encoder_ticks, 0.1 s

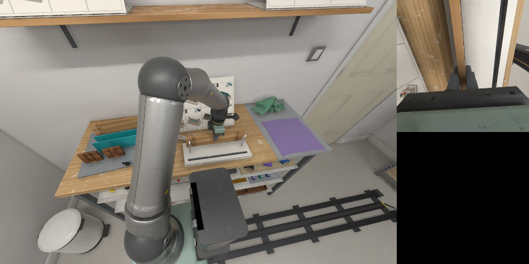R joints 116 29 -14 106 10 47 -134, -255 -397 935, 1 0 -100, 2 100 0, 12. Torso joints 516. Base. Head -100 48. Camera -81 72 1526, -12 -66 -74, -98 17 0
3363,2377,1884,3256,2166,2578,518,12,516,0,0,2048,910,2594

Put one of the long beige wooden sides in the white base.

3363,2377,1884,3256,2167,2578,518,36,516,0,0,2048,911,2594
